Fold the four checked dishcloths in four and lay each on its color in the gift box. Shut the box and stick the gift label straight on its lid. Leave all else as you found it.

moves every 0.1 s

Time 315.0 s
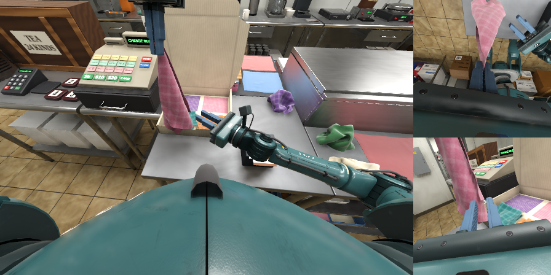C552 R493580337421500561561500579018e606585273 L472533335490594468596501473002e434483292 E500552

R486501508
R485501509
R484500511
R484500512
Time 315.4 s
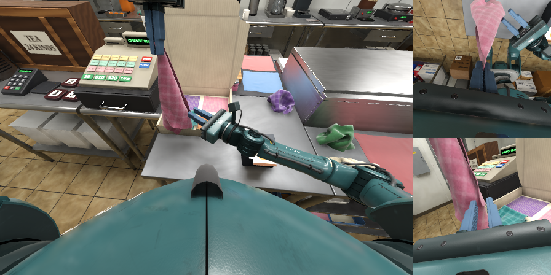C552 R487580341421500561561500579018e600586278 L472533335490594468596501473002e434483292 E500552

R486500512
R491500507
R497500502
hold
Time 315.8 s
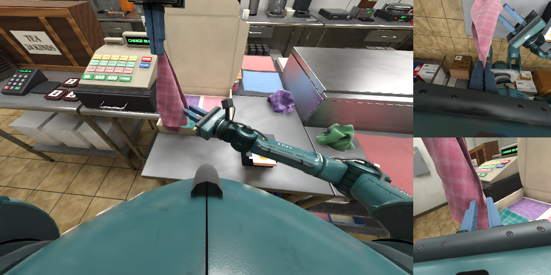C552 R483580344421500561561500579018e596586282 L472533335490594468596501473002e434483292 E500552

hold
hold
hold
hold
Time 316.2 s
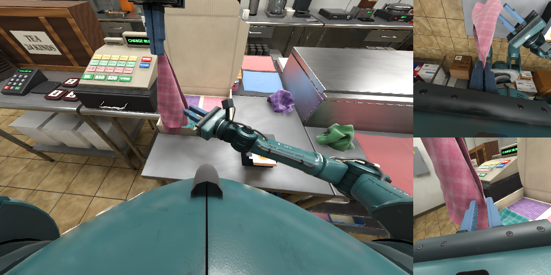C552 R484580344421501561561500579018e596586282 L472533335490594468596501473002e434483292 E500552

hold
hold
hold
hold
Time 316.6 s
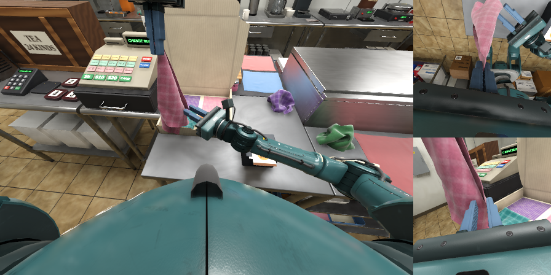C552 R484580344421501561561500579018e596586282 L472533335490594468596501473002e434483292 E500552

hold
hold
hold
hold
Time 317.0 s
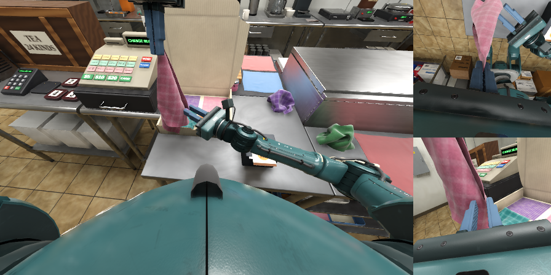C552 R484580344421501561561500579018e596586282 L472533335490594468596501473002e434483292 E500552

hold
hold
hold
hold
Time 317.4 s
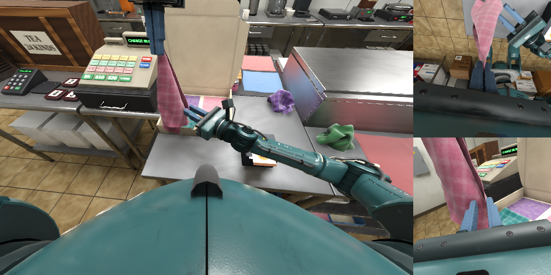C552 R484580344421501561561500579018e596586282 L472533335490594468596501473002e434483292 E500552

hold
hold
hold
hold
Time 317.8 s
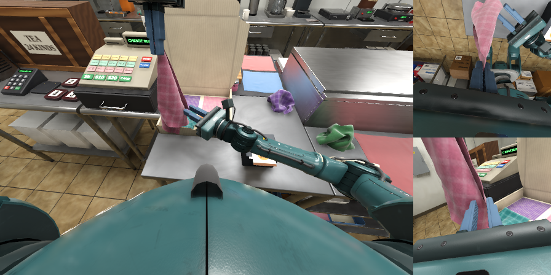C552 R484580344421501561561500579018e596586282 L472533335490594468596501473002e434483292 E500552

hold
hold
hold
R505500496500497500504 L500500500500504500500
R509500491500494500500 L500500501500508500500
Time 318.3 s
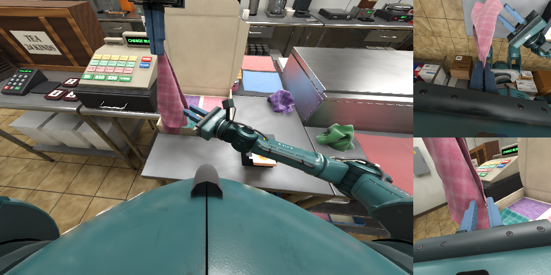C552 R484580344421500561561500579019e597586281 L472533335490594468596501473002e434483292 E500552

R511500488500492500500 L500500502500509500500
R511500488500492500500 L500501502500509500500
R511500489500492500500 L499500502500509500500
R511500489500492500500 L499500502500509500500
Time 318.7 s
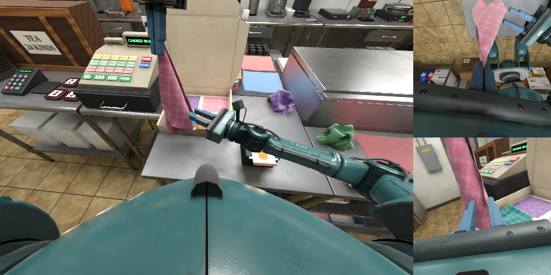C552 R489580338414501550550500586022e604581279 L472533336485594469591501458002e435483293 E500552

R509500491500492500500 L499500501500510500500
R506500493500493500500 L499500501500511500500
R505500493500493500500 L499499502500512500500
R505500493500492500500 L500499502500512500500
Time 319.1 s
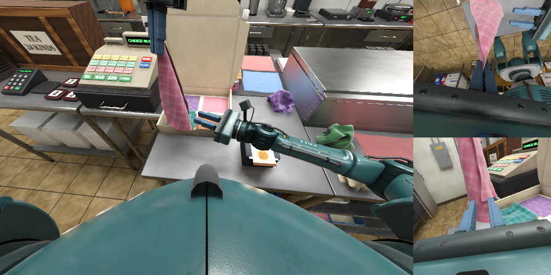C552 R492580335409501541541500591022e609577278 L472533337481594472583500444002e436484293 E500552

R505499494500492500500 L500500502500512500500
R505500494500493500500 L499500501500511500500
R503500495500495500500
L499500500500502500500
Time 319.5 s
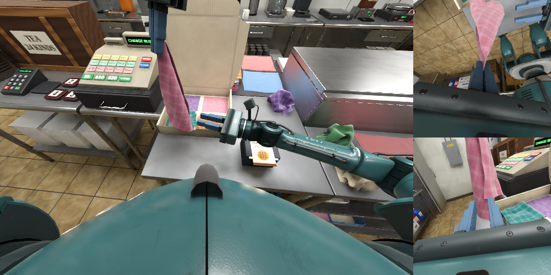C552 R494580332405501531531500595022e611574278 L471533337477594475574500433002e436484293 E500552

hold
hold
hold
hold
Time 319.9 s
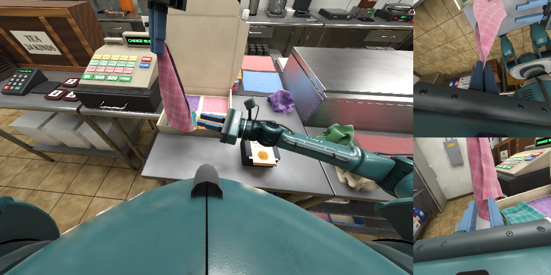C552 R494580332405501531531500595022e611574278 L471533337477594475574500432002e436484294 E500552

hold
hold
hold
hold
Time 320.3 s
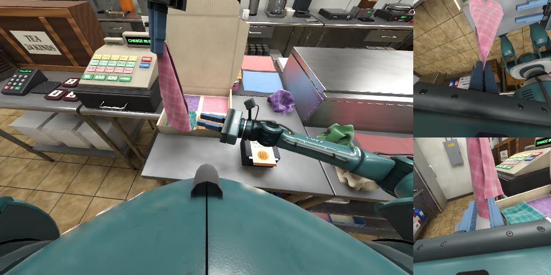C552 R494580332405501531531500595022e611574278 L471533337477594475574500432002e436484294 E500552

hold
hold
hold
hold
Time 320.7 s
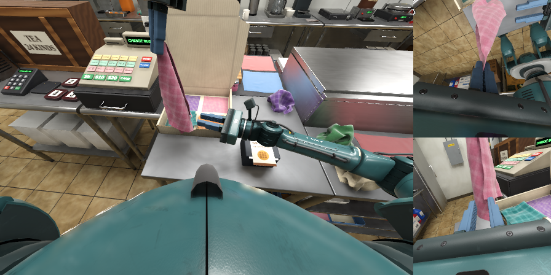C552 R494580332405501531531500595022e611574278 L471533337477594475574500432002e436484294 E500552

hold
hold
hold
hold
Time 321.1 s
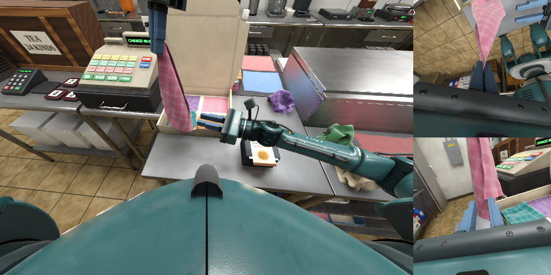C552 R494580332405501531531500595022e611574278 L471533337477594475574500432002e436484294 E500552

hold
hold
hold
hold
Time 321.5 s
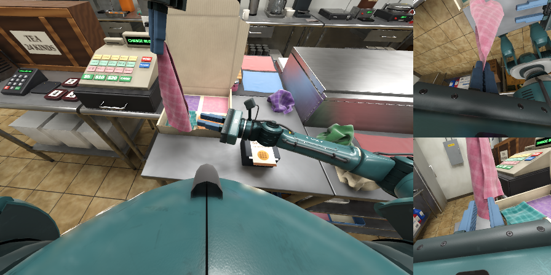C552 R494580332405501531531500595022e611574278 L471533337477594475574500432002e436484294 E500552

hold
hold
hold
hold
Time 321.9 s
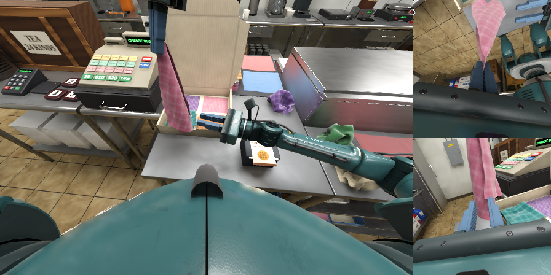C552 R494580332405501531531500595022e611574278 L471533337477594475574500432002e436484294 E500552

hold
hold
hold
hold
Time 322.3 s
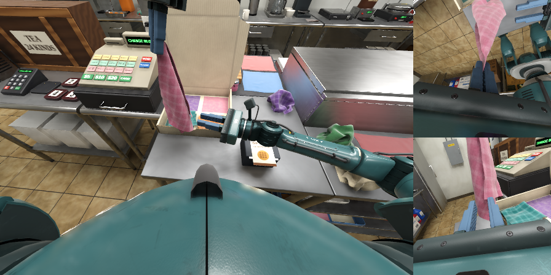C552 R494580332405501531531500595022e611574278 L471533337477594475574500432002e436484294 E500552

hold
hold
hold
hold
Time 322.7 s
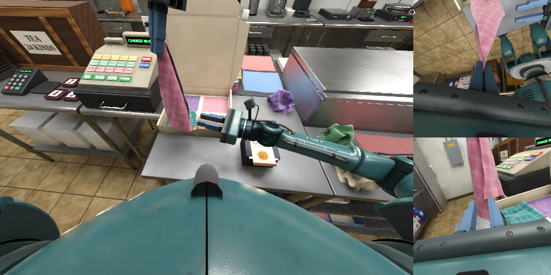C552 R494580332405501531531500595022e611574278 L471533337477594475574500432002e436484294 E500552

hold
hold
hold
hold
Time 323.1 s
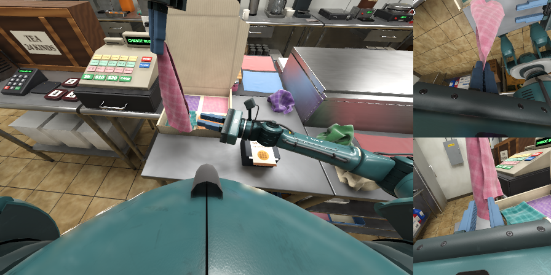C552 R494580332405501531531500595022e611574278 L471533337477594475574500432002e436484294 E500552

hold
hold
hold
hold
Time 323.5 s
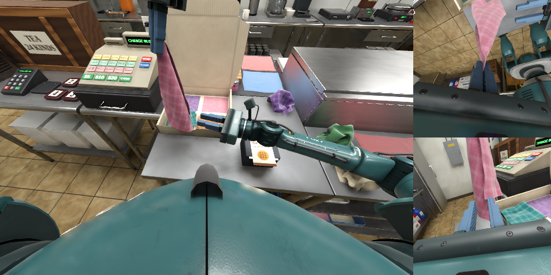C552 R494580332405501531531500595022e611574278 L471533337477594475574500432002e436484294 E500552

hold
hold
hold
L499500500499506502500
L498500500498511504500
